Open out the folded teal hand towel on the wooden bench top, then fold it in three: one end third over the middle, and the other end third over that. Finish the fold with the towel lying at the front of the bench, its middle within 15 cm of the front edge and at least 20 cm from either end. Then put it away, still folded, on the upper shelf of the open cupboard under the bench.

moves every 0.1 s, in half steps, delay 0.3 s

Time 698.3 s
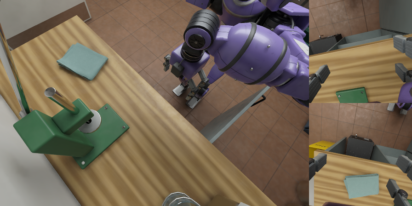C569 R454618433500600500571500429128e510572494 L532636325500600500570500429128e611588298

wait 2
R496504498498500500500
R489510493496498502500
R481514490492496505500
R474520484491494507500
R468526479487492509500
R461532473485492511500
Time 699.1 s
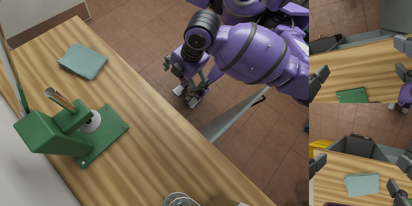C569 R453619432499600498571499430128e509573495 L532636325500600500570500429128e611588298

R457536468483490512500e483528508
R452538460481488514500
R449540451478484518500
R446542441476482520500
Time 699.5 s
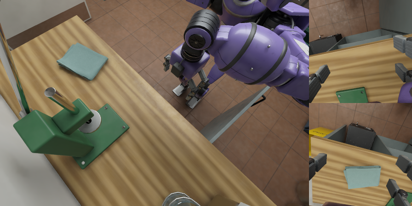C569 R444626426492599486576497435128e505580497 L532636325500600500570500429128e611588298

R443544431474482525500
R441544423472480527500
R438544415473478531500
R434544412475476538500
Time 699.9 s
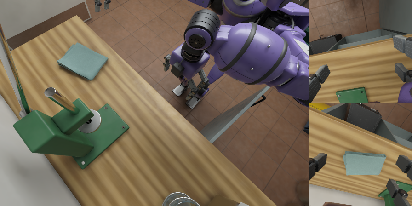C569 R434634416483594470583498444128e500588497 L532636325500600500570500429128e611588298

R433546410480472546500e468566485
R433548408483470552500e470560477
R439548403487466557500e471558471
R452550398490464565500e473564468
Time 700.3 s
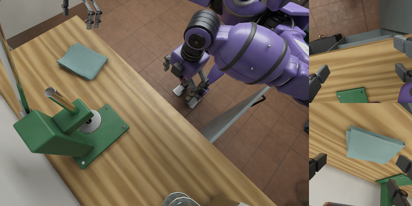C569 R421644398468581450591511459128e492603496 L532636325500600500570500429128e611588298

R471546386493458571500e472568460
R500542373493452575500e473572452
R533532360491448577500e477572446
R565522353491444581500e480570440
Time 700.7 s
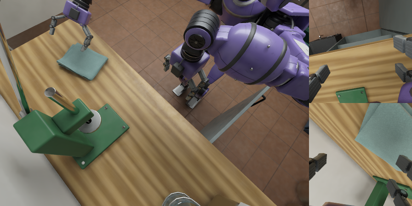C569 R409656373453555431583553485128e484621486 L532636325500600500571500429128e611588298

R585502359490442589500e484560437
R589486379491444595500
R574456409494450603500
R551434441494458611500
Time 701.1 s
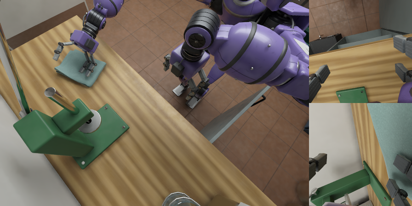C569 R420660342462523410538592508127e479635473 L532636325500600500570500429128e611588298

R537426466497466617500
R533434483501470618500
R531450489503470616500
R531470493507470614500
